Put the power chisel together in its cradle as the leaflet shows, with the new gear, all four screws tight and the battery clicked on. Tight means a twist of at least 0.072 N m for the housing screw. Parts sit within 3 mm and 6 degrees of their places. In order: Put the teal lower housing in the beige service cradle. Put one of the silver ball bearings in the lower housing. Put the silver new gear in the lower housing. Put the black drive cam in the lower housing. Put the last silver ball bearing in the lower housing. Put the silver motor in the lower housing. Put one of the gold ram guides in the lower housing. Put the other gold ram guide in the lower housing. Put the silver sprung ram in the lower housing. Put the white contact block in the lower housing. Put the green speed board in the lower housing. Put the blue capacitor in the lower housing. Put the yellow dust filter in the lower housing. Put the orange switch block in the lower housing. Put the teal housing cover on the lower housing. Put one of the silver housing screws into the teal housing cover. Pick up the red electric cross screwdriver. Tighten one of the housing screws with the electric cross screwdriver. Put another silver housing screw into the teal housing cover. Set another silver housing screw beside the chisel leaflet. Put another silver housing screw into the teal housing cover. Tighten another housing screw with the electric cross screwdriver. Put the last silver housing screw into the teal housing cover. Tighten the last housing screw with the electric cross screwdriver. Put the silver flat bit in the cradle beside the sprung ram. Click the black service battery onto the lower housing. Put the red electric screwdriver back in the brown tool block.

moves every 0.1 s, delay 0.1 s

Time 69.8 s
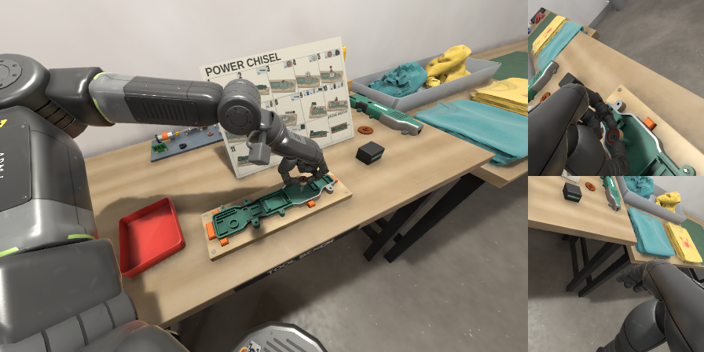C546 R602544240500600501521500598096t515488623i521606624m504606625r487607622l472604602e622546164 L514580319505600497401504487007t517469607i518439608m506455563r489457556l478458551e411521312 E529535

L499499500
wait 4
L500500500
L500501500
L499502500
hold
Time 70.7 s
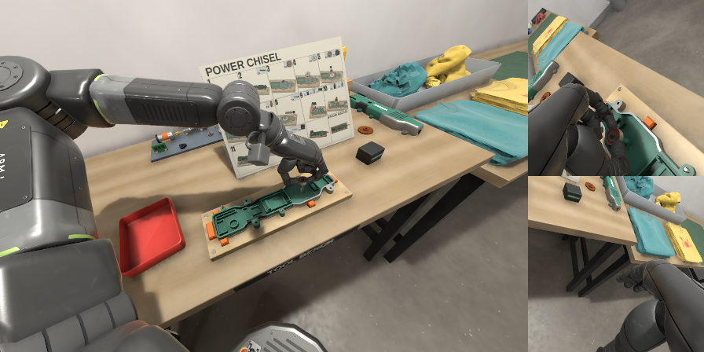C546 R602544240500600501521500598096t515488623i521606624m504606625r487607622l472604602e622546164 L514581319505600497401504487007t517469607i518439608m506455563r489457556l478458551e411521312 E529535

L499501499
L499501499
L499502499
hold
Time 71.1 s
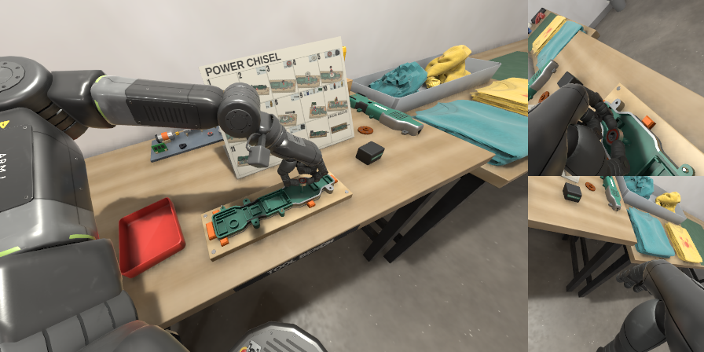C546 R602544240500600501521500598096t515488623i521606624m504606625r487607622l472604602e622546164 L514582319505600497401504487007t517469607i518439608m506455563r489457556l478458551e411521312 E529535

hold
hold
L499501500
L499502500
